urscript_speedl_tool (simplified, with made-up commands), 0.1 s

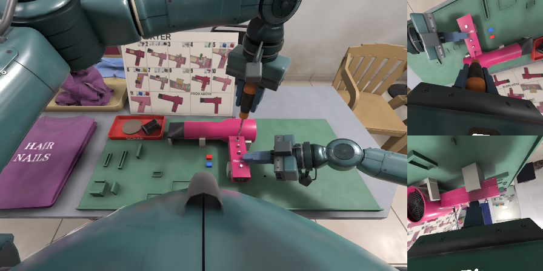R 124 416 250, -86 46 24, -27 0 -96, 0. L 106 279 322, 0 100 1, -84 0 54, 29. Base. Head 0 52. Camera 509, 0 78 62, 100 0 0

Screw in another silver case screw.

right: speedl(in_tool([0.000, 0.000, 0.000, 0.00, 0.00, 0.00]), a=5)
right: rq_move(255)
left: speedl(in_tool([0.002, -0.008, 0.000, 0.01, 0.00, 2.24]), a=5)
left: rq_move(255)
set_base([0.000, 0.000, 0.00])
set_head([0.00, 0.00])
